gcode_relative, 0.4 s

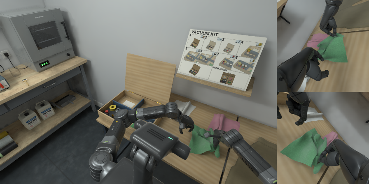R 579 -148 85, 0 0 -100, 93 37 0, 0, tips 14 39 125, 17 52 126, 7 45 63, -10 43 56, -22 42 51. L 550 23 109, -2 -1 -100, -75 67 1, 23, tips 15 -21 124, 15 -73 125, 6 -44 74, -10 -40 66, -21 -39 60. Base. Camera -95 -133 903, 62 50 -60, 59 -81 -6

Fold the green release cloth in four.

T1 G91 G1 X0.0 Y-0.3 Z-0.1 A0.0 B0.0 C0.0 S0.2
T2 G91 G1 X-10.6 Y-57.3 Z-30.6 A0.7 B-0.7 C1.5 S22.9
